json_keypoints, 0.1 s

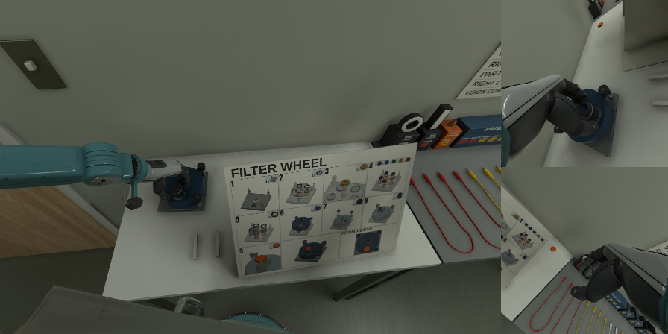R 467 -438 343, 0 0 -100, 92 39 0, 34, tips 15 22 125, 24 72 125, 6 71 125. L 417 279 82, -1 1 -100, -85 52 1, 39, tips 14 -20 124, 24 -73 126, 6 -73 125. Base. Head 10 52. Camera 121 14 621, 60 11 -79, 18 -98 0
{"right": {"points": [467.2, -438.7, 463.1, 442.3, -448.9, 343.0, 492.6, -427.8, 343.1], "thumb": [15.2, 22.0, 124.6], "index": [24.2, 71.7, 125.5], "middle": [6.1, 71.2, 125.2]}, "left": {"points": [418.2, 278.4, 202.3, 391.8, 294.6, 82.7, 441.7, 263.9, 81.9], "thumb": [14.5, -19.8, 123.9], "index": [23.9, -73.4, 125.7], "middle": [6.0, -73.4, 125.4]}, "base": [0.0, 0.0, 0.000], "head": [0.181, 0.909]}

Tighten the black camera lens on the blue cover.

{"right": {"points": [467.3, -438.7, 463.1, 442.4, -448.9, 343.1, 492.7, -427.8, 343.2], "thumb": [15.4, 22.1, 124.3], "index": [23.8, 71.6, 125.2], "middle": [6.2, 71.0, 125.2]}, "left": {"points": [419.4, 278.0, 202.9, 389.7, 285.9, 83.2, 446.9, 271.1, 82.6], "thumb": [14.5, -19.8, 124.5], "index": [23.9, -73.3, 125.7], "middle": [6.0, -73.9, 125.9]}, "base": [0.2, -0.1, 0.000]}
